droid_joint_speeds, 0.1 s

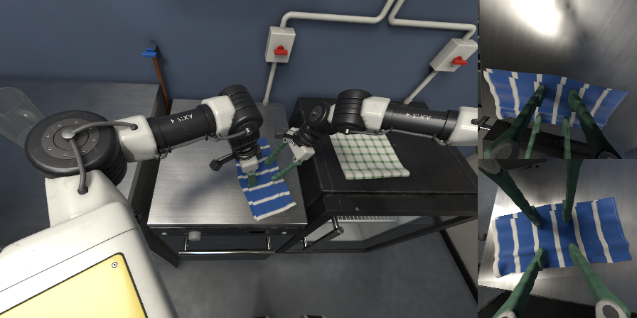R joints 142 -1 -123 71 -36 37 -108, 636 78 861, -11 41 -90, 96 27 0, 50. L joints 136 31 -103 99 -69 9 85, 612 163 860, 6 -20 -98, 96 26 0, 50. Torso joints 313. Camera 258 252 1498, 54 -7 -84, -2 -100 7

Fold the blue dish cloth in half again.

[0.00, 0.00, 0.00, 0.00, 0.00, 0.00, 0.00, 0.59, 0.00, 0.00, 0.00, 0.00, 0.00, 0.00, 0.00, 0.60, 0.000]
